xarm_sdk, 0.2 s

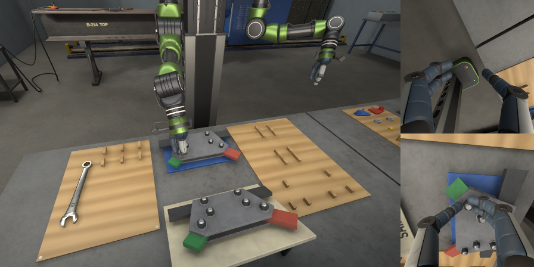R 567 -292 55, -3 0 -100, -99 -15 3, 14, tips 0 -17 145, 12 9 145, -12 18 147. L 349 452 164, -1 0 -100, 83 -56 0, 55, tips 0 37 146, 12 -35 146, -12 -36 146. Base. Camera 1049 -375 537, -73 24 -63, 29 96 4
right.set_servo_cartesian([566.8, -291.9, 55.3, 178.4, 0.3, -81.4])
right.set_gripper_position(91)
right.move_thumb(0.0, -16.8, 144.6)
right.move_index(11.5, 9.2, 144.8)
right.move_middle(-11.5, 18.3, 147.5)
left.set_servo_cartesian([348.6, 451.8, 164.4, -179.7, 0.2, 55.6])
left.set_gripper_position(371)
left.move_thumb(0.0, 36.6, 145.7)
left.move_index(11.5, -35.0, 146.2)
left.move_middle(-11.5, -36.2, 146.4)
base.move(0.0, 0.0, 0.0)

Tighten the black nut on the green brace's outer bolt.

right.set_servo_cartesian([566.8, -292.0, 59.7, 178.3, 0.3, -81.2])
right.set_gripper_position(196)
right.move_thumb(0.0, -23.5, 144.7)
right.move_index(11.5, 23.2, 145.8)
right.move_middle(-11.5, 24.4, 146.4)
left.set_servo_cartesian([348.6, 451.9, 164.3, -179.8, 0.3, 55.6])
left.set_gripper_position(374)
left.move_index(11.5, -35.3, 146.2)
left.move_middle(-11.5, -36.3, 146.4)
base.move(0.2, -0.1, 0.0)
